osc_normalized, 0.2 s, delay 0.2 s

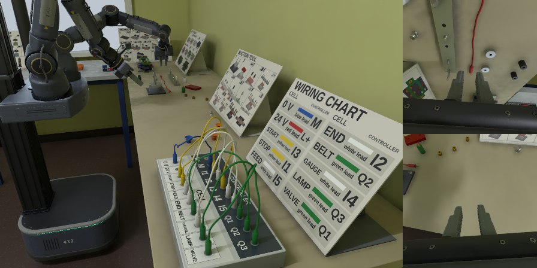R 425 -143 923, 65 17 -74, 26 -97 0, 26. L 605 395 893, -1 47 -88, -100 -1 0, 20. Base. Camera 380 -1473 1267, 22 88 -42, 97 -25 0

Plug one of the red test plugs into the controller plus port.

[0.000, 0.000, 0.000, 0.000, 0.000, 0.000, 0.53, -0.001, 0.182, -0.053, 0.144, 0.001, -0.008, 0.64, 0.000, 0.000, 0.000]
